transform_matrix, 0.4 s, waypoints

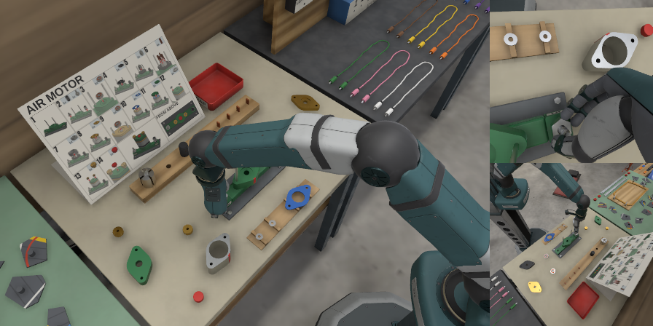R 552 -301 63, -8 -60 -80, 10 79 -60, 23, tips 16 30 124, 22 66 125, 4 69 126. Base. Camera 514 238 964, -2 -58 -82, -100 3 0
matrix: -0.992 0.096 -0.078 0.552 0.124 0.793 -0.596 -0.301 0.005 -0.601 -0.799 0.063; gripper: 0.023; thumb: 0.016 0.030 0.124; index: 0.022 0.066 0.125; middle: 0.004 0.069 0.126
base: 0.000 0.000 0.000

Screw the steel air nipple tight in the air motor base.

matrix: -0.488 0.700 -0.521 0.558 0.873 0.390 -0.293 -0.306 -0.001 -0.598 -0.802 0.062; gripper: 0.007; thumb: 0.016 0.042 0.121; index: 0.020 0.058 0.123; middle: 0.005 0.061 0.124
